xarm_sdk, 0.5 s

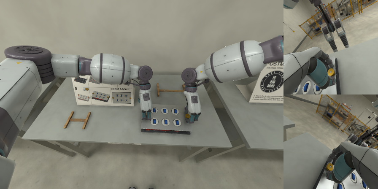R 485 -270 70, 0 1 -100, -100 -7 0, 32, tips 21 32 153, 34 84 155, 9 84 154. L 489 5 70, 1 2 -100, 95 31 2, 32, tips 21 -31 152, 34 -84 154, 9 -84 154. Base. Head 3 50. Camera 145 3 662, 64 3 -77, 4 -100 0
right.set_servo_cartesian([484.9, -269.7, 70.2, -179.8, 0.8, -86.1])
right.set_gripper_position(228)
right.move_thumb(21.0, 31.7, 152.9)
right.move_index(33.8, 83.9, 154.5)
right.move_middle(8.7, 84.3, 154.1)
left.set_servo_cartesian([488.7, 4.7, 69.6, 179.0, -1.0, 108.1])
left.set_gripper_position(232)
left.move_thumb(20.6, -31.4, 152.5)
left.move_index(33.5, -84.5, 154.4)
left.move_middle(8.9, -84.1, 153.9)
base.move(0.0, 0.0, 0.0)
head.move(2.6, 50.0)

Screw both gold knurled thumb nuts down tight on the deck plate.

right.set_servo_cartesian([483.6, -268.1, 69.3, -179.9, 0.1, -32.1])
right.set_gripper_position(230)
right.move_thumb(20.3, 31.9, 153.0)
right.move_index(33.8, 83.8, 154.5)
right.move_middle(8.7, 83.7, 154.0)
left.set_servo_cartesian([487.4, 5.5, 69.8, 179.9, -0.1, 162.8])
left.set_gripper_position(235)
left.move_thumb(20.4, -31.9, 152.7)
left.move_index(33.5, -83.9, 154.3)
left.move_middle(8.9, -83.5, 153.8)
base.move(-0.1, 0.1, 0.0)
